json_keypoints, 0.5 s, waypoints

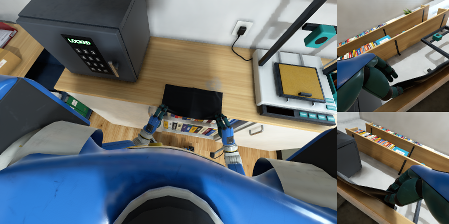R 354 -198 878, 89 39 -22, 20 9 97, 0, tips 15 38 125, 21 53 126, 4 53 126. L 348 70 879, 90 -37 -23, -21 9 -97, 24, tips 15 -27 124, 21 -66 125, 4 -67 125. Base. Camera 106 10 1491, 36 6 -93, 17 -99 0
{"right": {"points": [246.6, -245.3, 905.0, 351.6, -199.1, 868.4, 355.7, -197.3, 887.9], "thumb": [15.2, 38.2, 125.2], "index": [21.2, 52.5, 126.3], "middle": [4.4, 53.3, 125.7]}, "left": {"points": [239.5, 114.1, 906.3, 343.0, 72.1, 857.1, 352.4, 68.1, 900.3], "thumb": [15.2, -27.5, 124.5], "index": [21.0, -66.5, 125.3], "middle": [3.9, -67.2, 125.1]}, "base": [0.0, 0.0, 0.000]}

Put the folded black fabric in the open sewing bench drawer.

{"right": {"points": [247.0, -245.4, 906.2, 351.5, -199.1, 868.4, 355.8, -197.3, 887.9], "thumb": [15.9, 53.4, 121.0], "index": [19.9, 41.1, 122.2], "middle": [4.2, 46.6, 123.3]}, "left": {"points": [248.2, 113.5, 906.4, 351.9, 72.2, 858.2, 360.8, 68.6, 896.9], "thumb": [15.2, -32.7, 123.4], "index": [21.0, -65.2, 125.2], "middle": [3.9, -66.7, 125.1]}, "base": [-0.4, 0.0, -0.001]}
